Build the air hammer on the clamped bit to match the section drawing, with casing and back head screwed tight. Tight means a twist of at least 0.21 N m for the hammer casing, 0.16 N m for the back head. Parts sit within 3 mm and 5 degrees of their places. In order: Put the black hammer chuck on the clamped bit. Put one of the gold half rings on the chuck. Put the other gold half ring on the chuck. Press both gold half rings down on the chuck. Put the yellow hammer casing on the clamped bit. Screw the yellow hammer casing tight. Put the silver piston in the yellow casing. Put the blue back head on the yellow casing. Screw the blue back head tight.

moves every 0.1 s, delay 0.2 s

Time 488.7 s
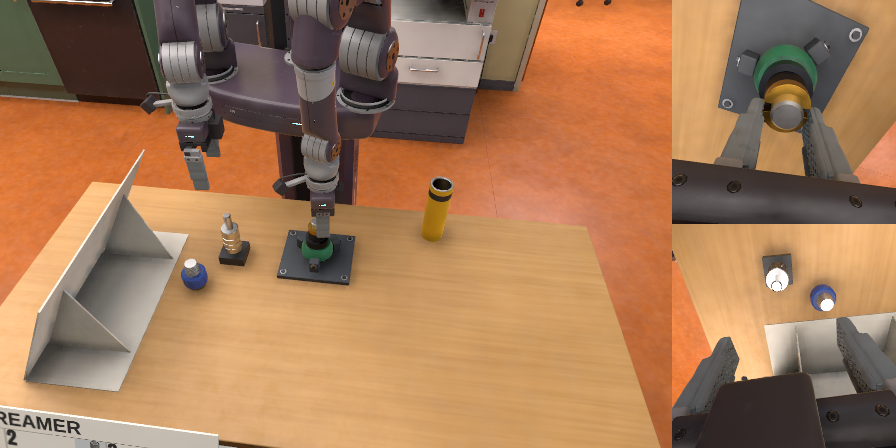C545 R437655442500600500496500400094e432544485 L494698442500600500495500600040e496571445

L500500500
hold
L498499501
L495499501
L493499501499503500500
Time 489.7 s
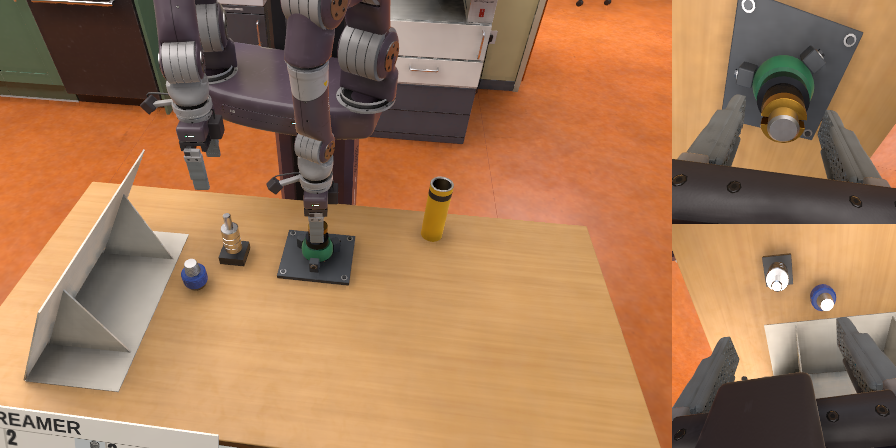C545 R437655442500600500496500400094e432544485 L491698442500600500508500600069e492571444

L500499500500540501500
L501499501500544501500
L501500501500547500500
L500499500500547500500
Re500501500 L500499501500543500500e498500498
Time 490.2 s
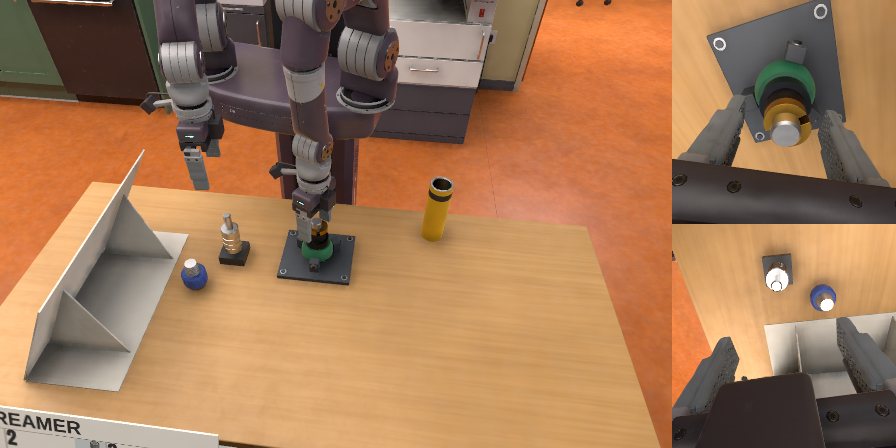C545 R437655442500600500496500400094e432544485 L490698442500600500569500572069e492571444

L500499501500536500500
L501500501500529500500
L501499500500522500500
L500499501500513500500
L500499501500505500500
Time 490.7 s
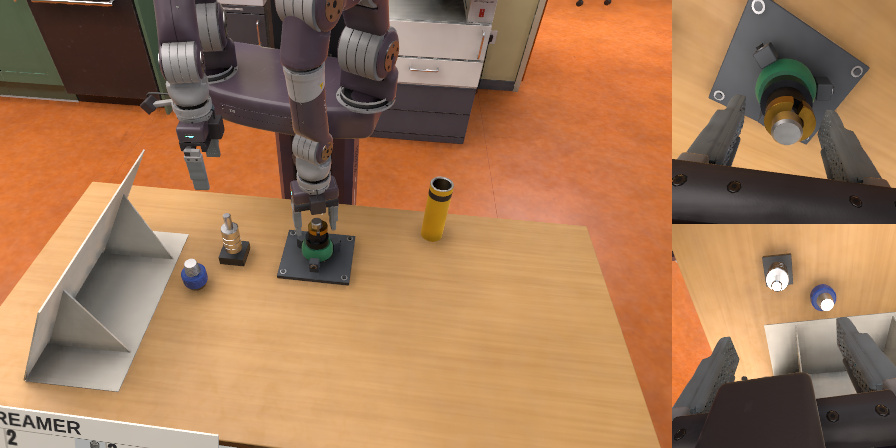C545 R437655442500600500496500400094e432544486 L491698442500600500599500513069e492571444

hold
hold
L500500501499500500490
L501500501499500500483
hold
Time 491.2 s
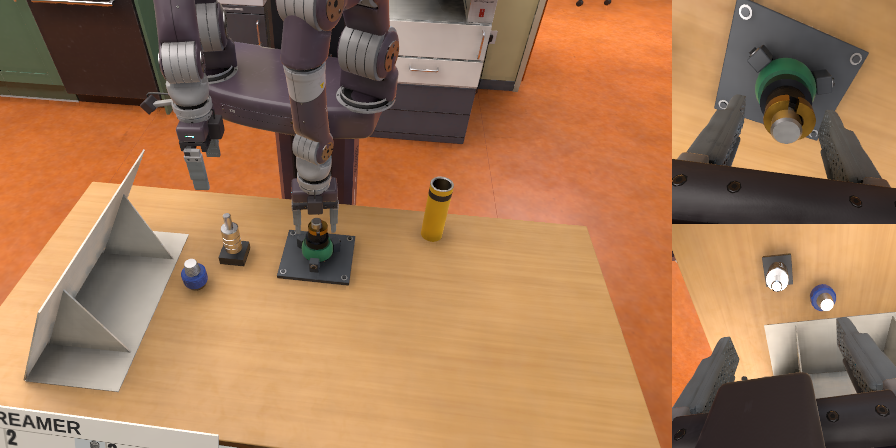C545 R437655442500600500496500400094e432544486 L491698442500600500600500505069e492571444

L501499501
hold
L501499501500500500494
hold
hold
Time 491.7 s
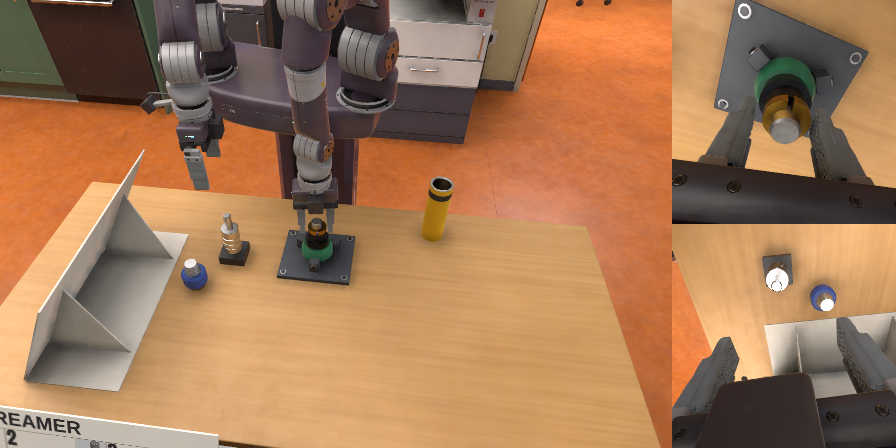C545 R437655442500600500496500400094e432544486 L491698442500600500600500505045e492571444

hold
L500499500500500500494
hold
L500500501500500500496
hold
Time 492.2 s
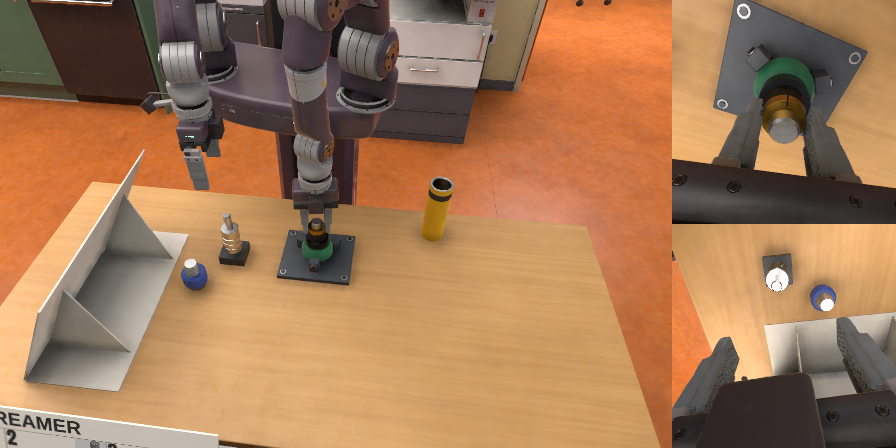C545 R437655442500600500496500400094e432544486 L491698442500600500600500505040e492571444

hold
hold
hold
hold
L500499501
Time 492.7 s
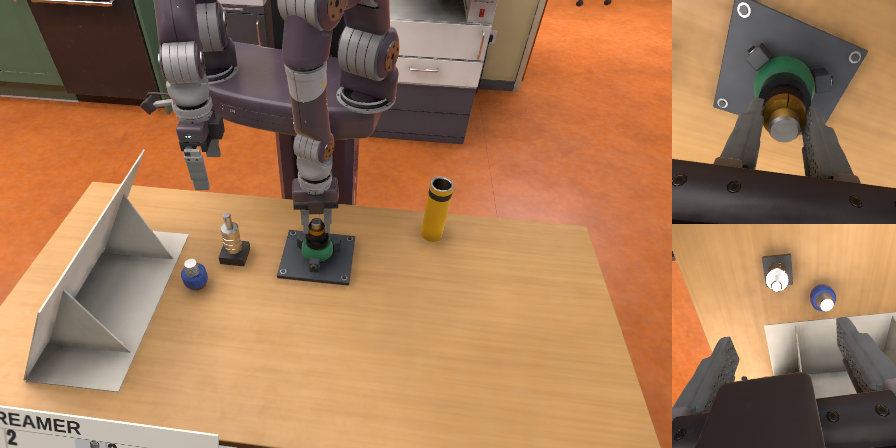C545 R437655442500600500496500400094e432544486 L491698442500600500600500505038e492571444

hold
hold
hold
L500499501500500500514
hold
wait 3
